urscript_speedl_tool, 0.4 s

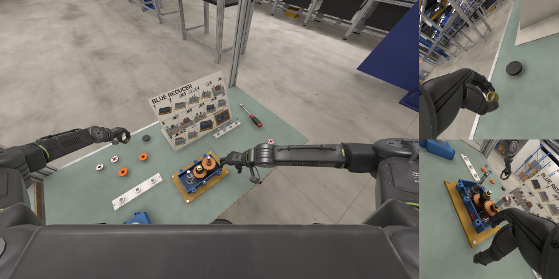R 95 598 244, 0 100 0, -91 0 41, 66, tips 12 -1 104, 20 79 105, 5 78 105, -8 34 55, -18 33 50. L -459 642 429, 0 100 1, -15 1 -99, 18, tips 13 -24 105, 20 -55 105, 5 -55 105, -8 -34 48, -18 -34 43. Base. Head 0 56. Camera 1549, 0 83 56, 100 0 0

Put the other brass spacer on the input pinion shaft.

speedl(in_tool([0.001, -0.001, -0.046, 0.00, 0.00, 0.00]), a=5) # right
rq_move(45) # right
set_thumb([0.000, 0.000, 0.000]) # right
set_index([0.000, 0.000, 0.000]) # right
set_middle([0.000, 0.000, 0.000]) # right
set_ring([0.000, 0.000, 0.000]) # right
set_little([0.000, 0.000, 0.000]) # right
speedl(in_tool([0.051, 0.018, -0.017, 0.00, 0.00, 0.20]), a=5) # left
rq_move(245) # left
set_thumb([0.000, 0.000, 0.000]) # left
set_index([0.000, 0.000, 0.000]) # left
set_middle([0.000, 0.000, 0.000]) # left
set_ring([0.000, 0.000, 0.000]) # left
set_little([-0.001, -0.002, -0.002]) # left
set_base([0.000, 0.000, 0.000])
set_head([0.00, 0.00])
